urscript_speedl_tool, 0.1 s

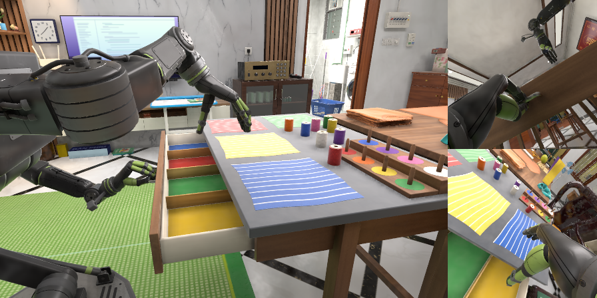R -7 168 639, 0 100 0, 98 0 21, 96, tips 15 -12 123, 21 106 124, 4 106 125, -13 107 122, -28 104 102. L -255 378 802, 98 17 5, -17 98 -1, 0, tips 16 -40 122, 21 -49 125, 6 -45 122, -12 -47 122, -29 -51 110. Base. Camera 1041, -1 33 94, 100 2 0

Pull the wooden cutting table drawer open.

speedl(in_tool([0.000, 0.000, 0.000, 0.00, 0.00, 0.00]), a=5) # right
rq_move(0) # right
set_thumb([0.000, 0.000, 0.000]) # right
set_index([0.000, 0.000, 0.000]) # right
set_middle([0.000, 0.000, 0.000]) # right
set_ring([0.000, 0.000, 0.000]) # right
set_little([0.000, 0.000, 0.000]) # right
speedl(in_tool([0.003, 0.005, -0.027, 0.00, 0.00, 0.00]), a=5) # left
rq_move(255) # left
set_thumb([0.000, 0.000, 0.000]) # left
set_index([0.000, 0.000, 0.000]) # left
set_middle([0.000, 0.000, 0.000]) # left
set_ring([0.000, 0.000, 0.000]) # left
set_little([0.000, 0.000, 0.000]) # left
set_base([0.000, 0.000, 0.00])
